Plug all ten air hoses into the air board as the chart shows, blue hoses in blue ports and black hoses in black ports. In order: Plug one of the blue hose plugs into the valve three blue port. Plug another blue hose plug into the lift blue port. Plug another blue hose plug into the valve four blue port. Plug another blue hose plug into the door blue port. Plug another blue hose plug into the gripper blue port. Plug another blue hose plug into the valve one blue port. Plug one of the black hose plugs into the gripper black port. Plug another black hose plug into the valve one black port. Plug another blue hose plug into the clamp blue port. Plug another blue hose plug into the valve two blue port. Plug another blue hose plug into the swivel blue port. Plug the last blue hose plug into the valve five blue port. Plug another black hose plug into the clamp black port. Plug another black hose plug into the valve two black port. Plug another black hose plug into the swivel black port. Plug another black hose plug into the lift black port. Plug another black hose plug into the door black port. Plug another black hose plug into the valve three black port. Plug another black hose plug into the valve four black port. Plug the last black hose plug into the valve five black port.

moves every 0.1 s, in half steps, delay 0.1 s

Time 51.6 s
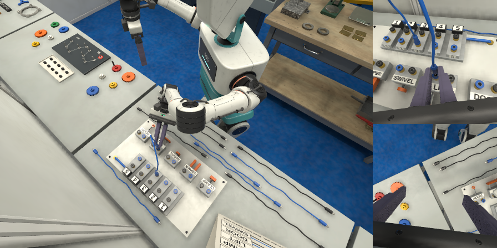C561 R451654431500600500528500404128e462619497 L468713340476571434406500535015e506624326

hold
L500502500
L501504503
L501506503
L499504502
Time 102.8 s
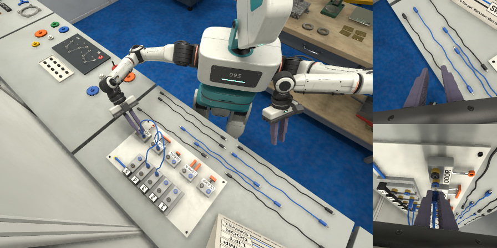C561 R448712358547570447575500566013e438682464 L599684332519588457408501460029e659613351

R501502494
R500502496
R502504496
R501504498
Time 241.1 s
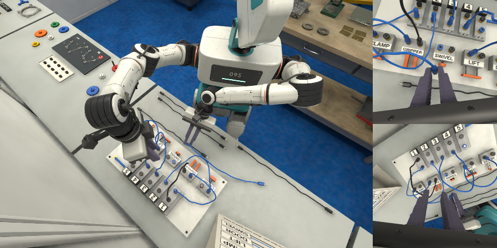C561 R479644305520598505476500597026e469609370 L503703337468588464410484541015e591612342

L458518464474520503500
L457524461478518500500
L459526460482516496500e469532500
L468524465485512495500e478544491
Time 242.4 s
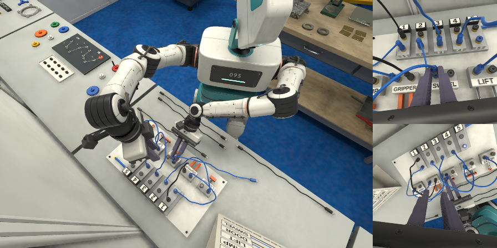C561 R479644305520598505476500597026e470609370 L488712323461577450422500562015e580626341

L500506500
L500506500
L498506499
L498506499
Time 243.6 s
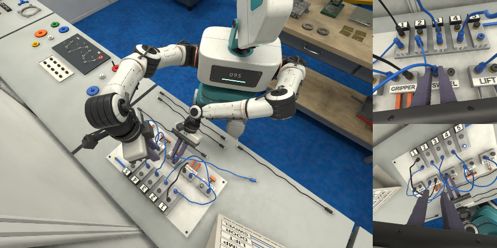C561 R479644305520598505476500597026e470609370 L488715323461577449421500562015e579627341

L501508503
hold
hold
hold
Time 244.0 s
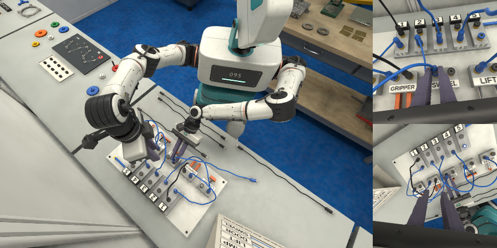C561 R479644305520598505476500597026e469609370 L488716323460577449421500562015e580629340

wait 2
L499506502
L500508500
L500510500
L500512500
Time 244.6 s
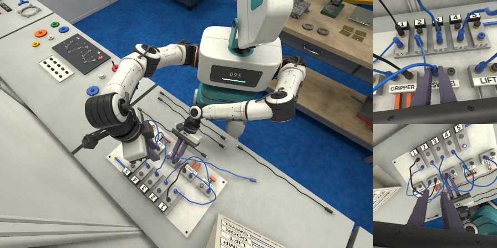C561 R479644305520598505476500597026e469609370 L488716323460577449421500562015e580630340

L500512500
L500514500
L500516500
L500518500
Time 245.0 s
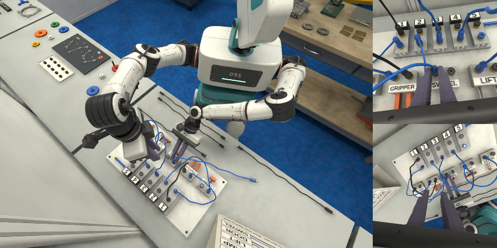C561 R479644305520598505476500597026e469609370 L488717323460576449421500562015e580630340

L500520500
hold
L497516501e501520494
L497516501e503528490
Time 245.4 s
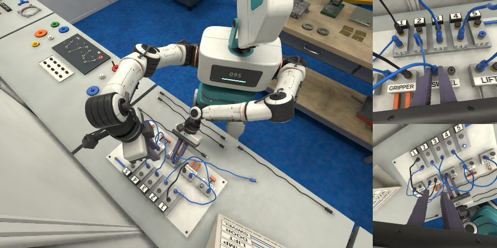C561 R479644305520598505476500597026e469609370 L488718323460576449421500562015e579631340

L497518501
Le503522493
hold
hold
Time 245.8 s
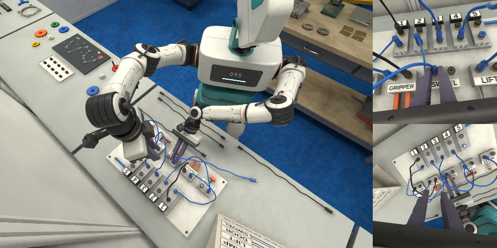C561 R479644305520598505476501597026e469609370 L488718323460576449421501562015e580634338

hold
L497512501
L499504502
L499498502
L500492500
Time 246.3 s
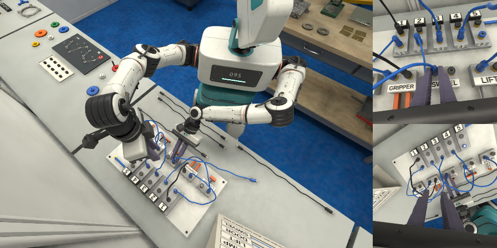C561 R479644305520598505476500597026e469609370 L488718323460576449421500562015e581634338

hold
hold
L500500500
hold
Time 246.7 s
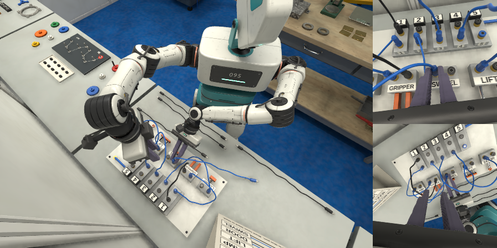C561 R479644305520598505476500597026e469609370 L488718323461578450422500562015e581634338

hold
hold
L502500501500500500515
L502500501500500500513
hold
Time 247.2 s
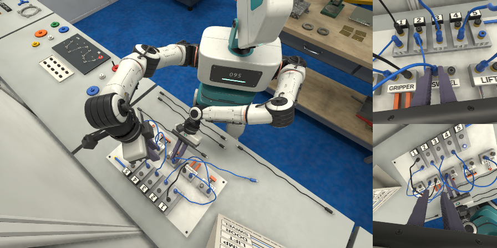C561 R479644305520598505476500597026e469609370 L488718323461577450422500562015e581634338

hold
L500500500
hold
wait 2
L503492504
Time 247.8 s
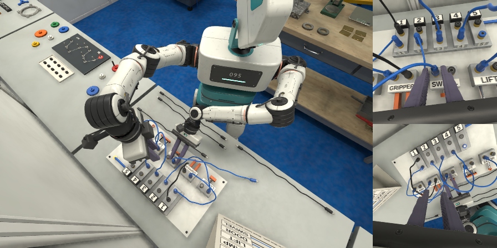C561 R479644305520598505476500597026e469609370 L488718323461577450422500562028e581634338

L507480508
L513470515
L520464523502500501500
L525462530507498503500
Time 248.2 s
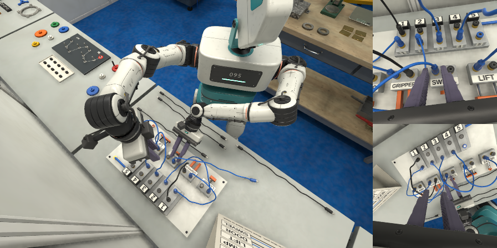C561 R479644305520598505476500597026e469609370 L490714325461577450422500562028e583631338

L530466535511494505500
L534474534517490511500
L539482534523488513500
R506504501498496499500 L542486532527486513500
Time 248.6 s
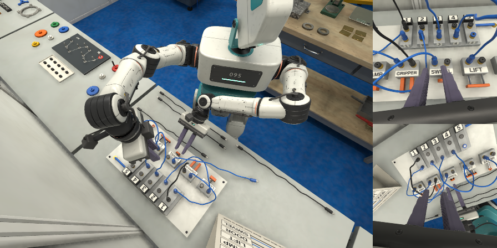C561 R479644305520598505476500597026e469609370 L497706333458579455419491558028e590626336

R514506503497490496500 L544488528527484513500
R522504504495482496500 L546488529530484512500
R530504506492476494500 L547488527530484512500
R540504508490472493500 L550488526528484511500
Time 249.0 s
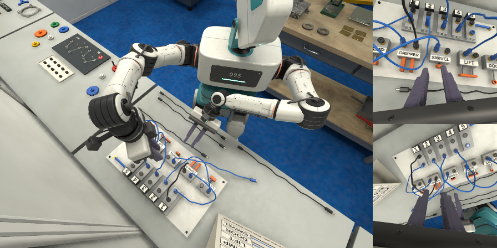C561 R481645305522597504468503595026e467609371 L506703339454582467415471545028e603627331

R544506510488468492500 L550488524529484509500
R547510507486468491500 L554490522530484508500
R550512507486468491500 L557492519530484508500
R553516506487468494500 L558494517530484508500
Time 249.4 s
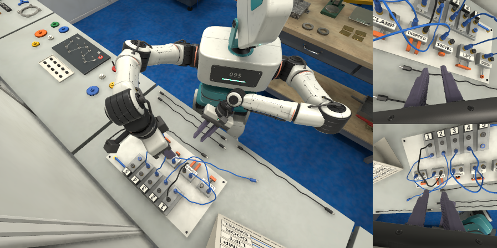C561 R492647307527596501445515582026e460609376 L519700345451585481414455523028e624631329

R554520504487468494500 L559494515530484506500
R554522504486468491500 L565494514531484504500
R553522506486468491500 L568490511531484504500e595516524
R554520504486468493500e492506503 L569490509532484502500
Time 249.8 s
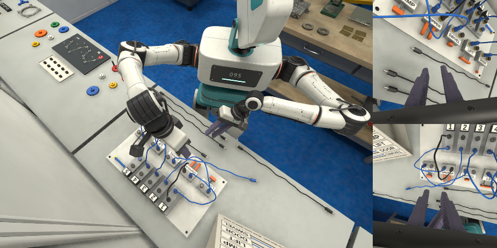C561 R503651308531595499430524567026e458611376 L532698348448585492415448503028e638635331

R555520502485468495500 L571490505532484502500
R555522502483468494500 L569490500530484501500
R555528500483468494500 L570490498531484500500
R555528498483470494500 L571488496532486498500
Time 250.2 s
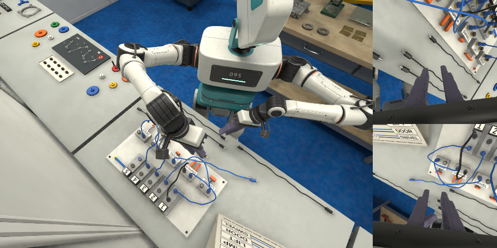C561 R515656309536593496417534544026e456613376 L547696349446584506417448480028e659639339

R556530498485470495504 L572488493530486497500
R556530498483470494500 L576492490531484495500
R555534498483470494500 L581496488531484495500
R555534498480470495500 L583498485531486495500
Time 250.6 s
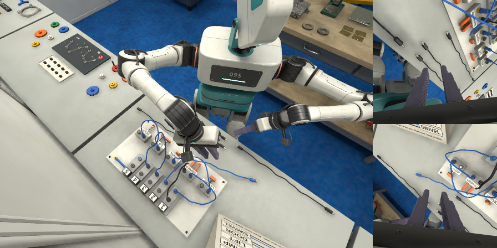C561 R528662309541591493411542518026e457617373 L563693348445582519420456458028e674644351

R558536499480470495497 L585496481530486492500
R558538499482470496500 L585494481530486492500
R557540497481470498500 L585494481531486491500
R555542498479472497507 L587494480531488491500
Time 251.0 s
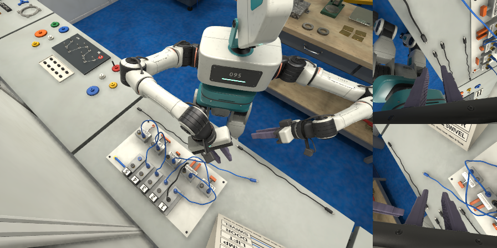C561 R540671308546588491411545491030e458622369 L582692345445577532425471441028e683648362

R555542498479472497500 L588492478529488490500
R553542497479472497500e514520485 L581490479528488489500e506494512
R554544495478472496500 L569492478523492489500
R551546496478472496500 L549496482518494491500
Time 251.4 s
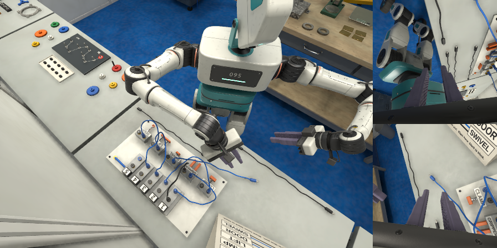C561 R552680308550586488417543464027e461627365 L601690340446572544430490429028e687648368

R551548496479472498500 L530500488512496494500
R548548497479472498500 L514500494
R546546498477474498500
R542548496477474498500 L500502500499500497500
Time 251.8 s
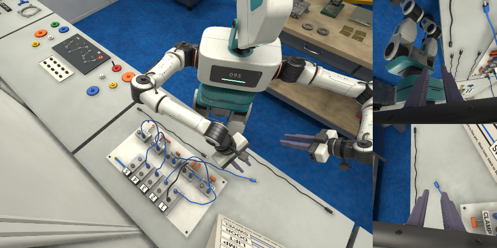C561 R564691307555582485429537440027e466634360 L609689338447569548432499426028e687648368

R543550494477474498500
R542552491476474499500
R538554494474474499500
R538556496474474499500
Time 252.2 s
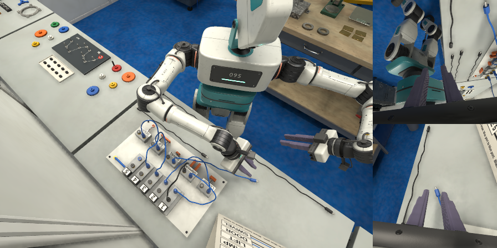C561 R573702306559579482443525422027e470642357 L609689338447570548433500426028e687648367

R537556498476474499500
R531556495478478500500
R526558497478480500500
R517552497482484500500
